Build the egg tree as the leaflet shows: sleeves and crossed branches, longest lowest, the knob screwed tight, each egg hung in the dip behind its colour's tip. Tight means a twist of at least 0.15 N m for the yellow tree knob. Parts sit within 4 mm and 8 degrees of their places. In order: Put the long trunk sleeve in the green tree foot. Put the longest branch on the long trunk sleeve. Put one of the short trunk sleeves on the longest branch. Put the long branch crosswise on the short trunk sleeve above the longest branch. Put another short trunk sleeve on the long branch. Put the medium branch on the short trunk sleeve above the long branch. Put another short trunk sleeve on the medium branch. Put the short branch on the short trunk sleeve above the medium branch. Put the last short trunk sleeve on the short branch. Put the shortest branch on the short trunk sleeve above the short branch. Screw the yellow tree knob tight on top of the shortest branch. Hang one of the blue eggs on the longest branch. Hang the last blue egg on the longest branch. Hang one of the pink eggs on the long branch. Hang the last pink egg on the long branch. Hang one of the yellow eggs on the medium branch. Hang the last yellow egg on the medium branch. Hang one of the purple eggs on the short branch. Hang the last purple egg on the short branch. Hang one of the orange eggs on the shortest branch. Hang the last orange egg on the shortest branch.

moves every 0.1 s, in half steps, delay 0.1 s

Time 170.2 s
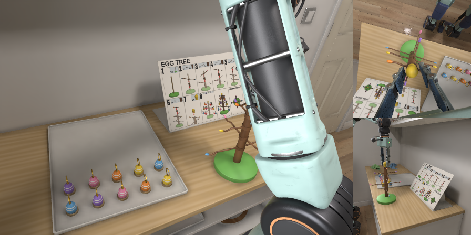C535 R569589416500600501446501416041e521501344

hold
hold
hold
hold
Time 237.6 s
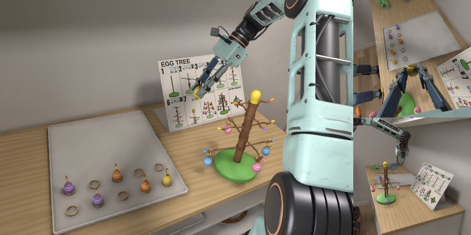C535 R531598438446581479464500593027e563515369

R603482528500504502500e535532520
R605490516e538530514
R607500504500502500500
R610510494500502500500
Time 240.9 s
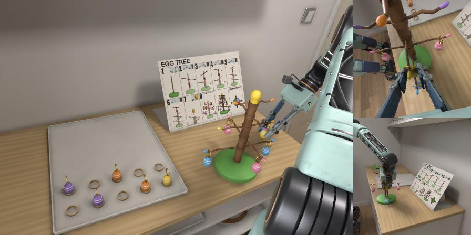C535 R590628423445581478463500593027e591530371

hold
hold
R502498500
R504494503
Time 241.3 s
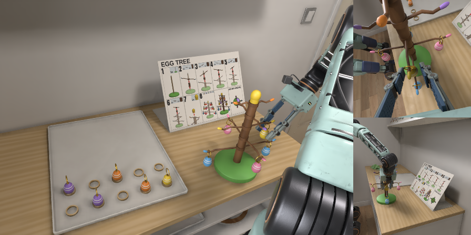C535 R590628423445581478463500593043e591530371

R513482506
R525464510
R540442516
R548426517
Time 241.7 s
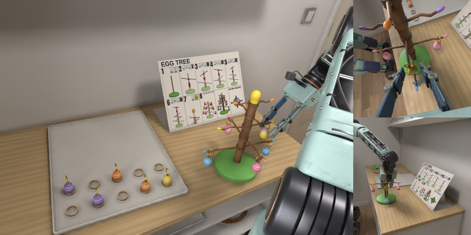C535 R593623424445581478463500593043e592530370

R546416505503500496500
R534414489503500494500
R511418465503500490500
R494430446504498486500
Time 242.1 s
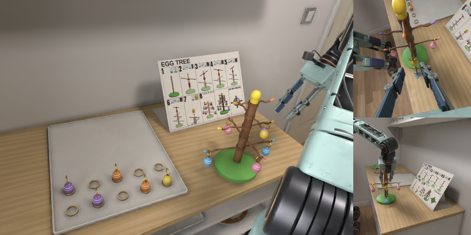C535 R602606425447582479463500593043e594527367

R476438430507498483500
R465452424507498483500
R453460420507498481500
R443468423507498479500
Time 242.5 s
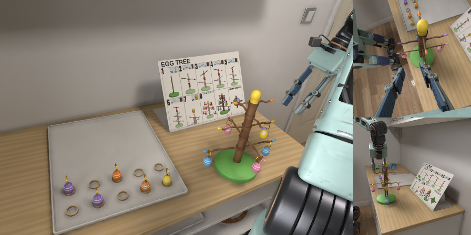C535 R598593411457589483462500593043e583505352

R430482427508498477500
R421496435508498475500
R415514449508498475500
R409528460510498477500
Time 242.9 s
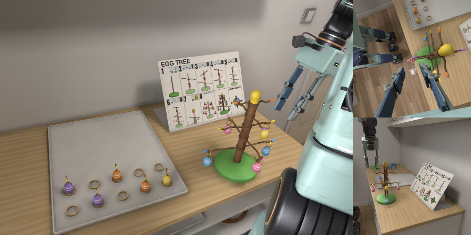C535 R585589397471595489462500592043e566489330

R409542474509498479500
R411548487507498481500
R412556495507498483500
R413558497507498483500
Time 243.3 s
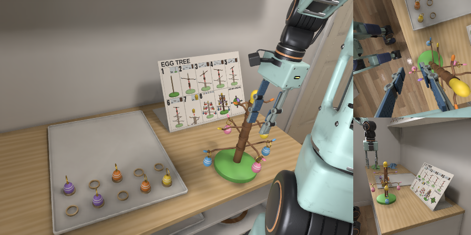C535 R566596390489599495461500592043e557485317

R413560497509500483500
R413560499509500483500
R413560499509498483500
R413562499509498483500
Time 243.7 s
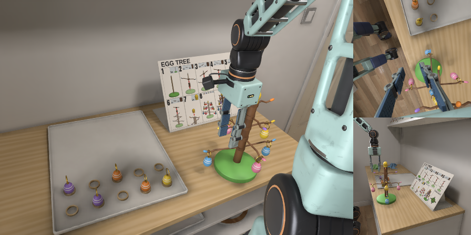C535 R544610389504600501460501592043e553486321

R413560499508500485500
R411560499508500485500
R413560499511500483500
R413560499511500483500
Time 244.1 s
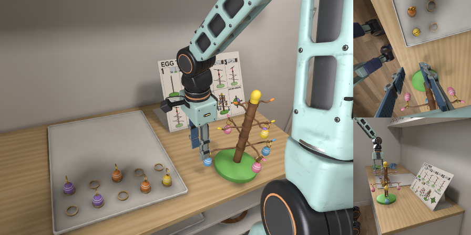C535 R525624389517598507459501591043e544491334

R415558497508500485500
R419558498508500485500
R433546500508498487500
R452534499505498491500
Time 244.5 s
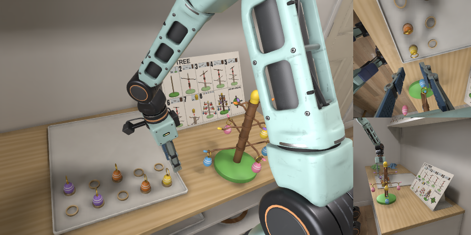C535 R506637389530595513459501591043e525501346

R474518500
R492506501502500500500
hold
hold
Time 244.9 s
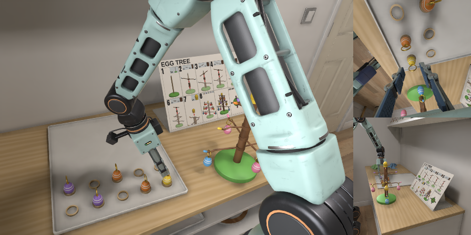C535 R500642389534593515458500591043e517506348

R508522503
R517546507500502500500
R523558508
R521556507
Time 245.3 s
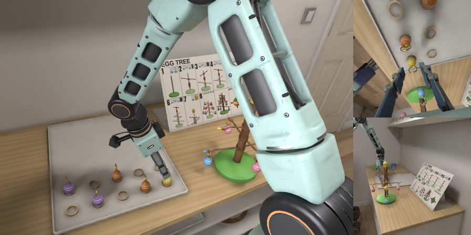C535 R502646390534593515459500591043e515508350

R517546507
R511536506
R506518503
R502506500
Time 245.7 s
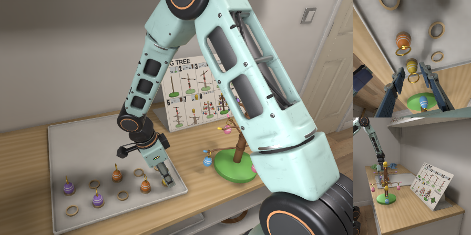C535 R505657392534593515459500591043e512514355

hold
hold
R500500500500502500473
hold
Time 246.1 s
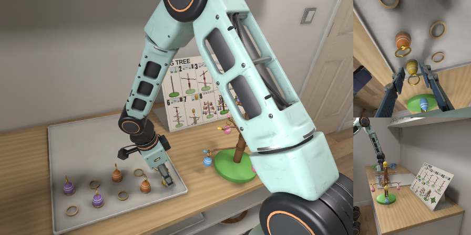C535 R506657392534593515459500591043e511514355

R500500500500500500500
hold
hold
hold
